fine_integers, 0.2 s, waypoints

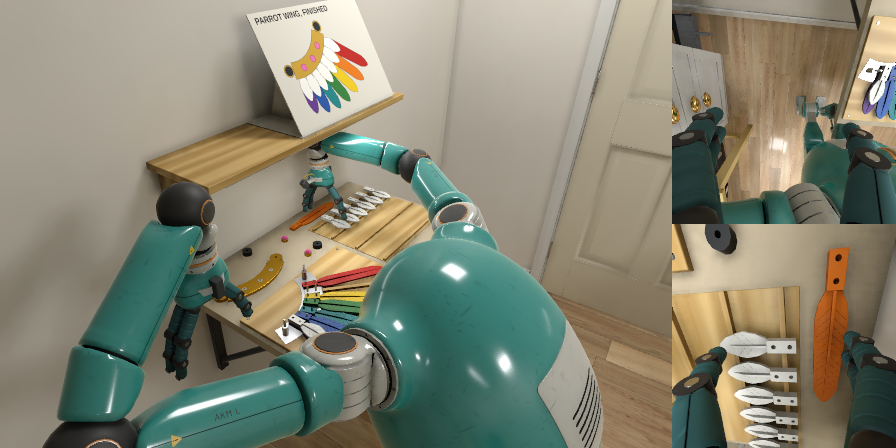R 587 -392 41, -12 2 -99, 99 -4 -12, 126, tips 0 -74 145, 12 73 147, -12 73 147. L 299 288 235, 0 0 -100, 0 -100 0, 126, tips 0 75 145, 12 -74 147, -12 -74 147. Base. Camera -172 605 774, 50 -69 -53, -82 -58 -2
58727,-39202,4145,-21955,-21126,1093,12610,0,-7391,14530,1152,7284,14700,-1152,7328,14668,29937,28844,23525,31396,30,30,12610,0,7515,14544,1151,-7406,14654,-1152,-7406,14654,0,0,0

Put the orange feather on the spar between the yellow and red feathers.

58717,-39189,4135,-21952,-21125,1081,12610,0,-7344,14579,1152,7252,14685,-1151,7292,14652,29967,28881,23456,31409,16,12,12610,0,7515,14544,1151,-7406,14654,-1152,-7407,14654,36,7,-1
